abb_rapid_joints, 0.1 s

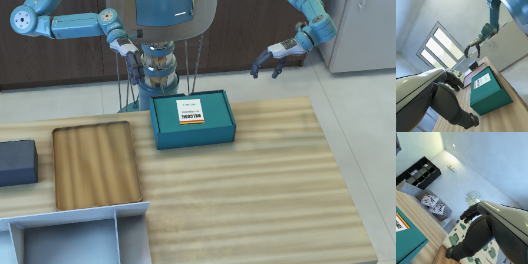R joints 22 48 -53 141 148 64 -110, 456 -151 999, 70 11 -71, 70 11 71, 73, tips 15 3 124, 21 90 126, 4 90 126. L joints 40 49 -21 89 109 -75 -62, 494 242 995, 10 -41 -91, -21 88 -42, 73, tips 15 -3 125, 21 -90 125, 4 -91 125. Torso joints 324. Base. Camera 1799 -344 2222, -66 19 -73, 23 97 5
T_ROB_R: MoveAbsJ [22.1,48.3,-52.6,140.6,148.3,64.5,-109.6], vmax, fine, tool0;
T_ROB_R: g_MoveTo 72.9;
T_ROB_R: Set_thumb [14.6,2.5,124.5];
T_ROB_R: Set_index [21.3,90.3,125.8];
T_ROB_R: Set_middle [4.4,90.5,125.7];
T_ROB_L: MoveAbsJ [39.9,48.5,-21.0,89.3,108.8,-75.1,-61.8], vmax, fine, tool0;
T_ROB_L: g_MoveTo 72.9;
T_ROB_L: Set_thumb [15.3,-2.6,124.6];
T_ROB_L: Set_index [21.2,-90.3,125.4];
T_ROB_L: Set_middle [3.9,-90.7,125.0];
Set_torso [323.7];
Set_base [0.0,0.0,0.0];

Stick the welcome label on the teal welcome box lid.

Stop;
